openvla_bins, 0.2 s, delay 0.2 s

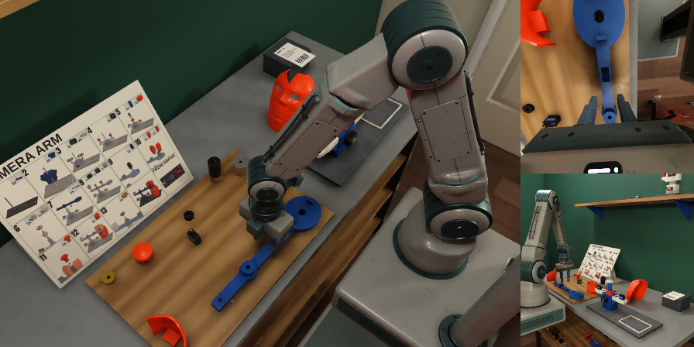R 12 149 982, 0 62 78, 76 50 -41, 36. Base. Camera 946, 0 -63 -78

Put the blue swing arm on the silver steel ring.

128 135 137 128 128 128 83 128 128 128
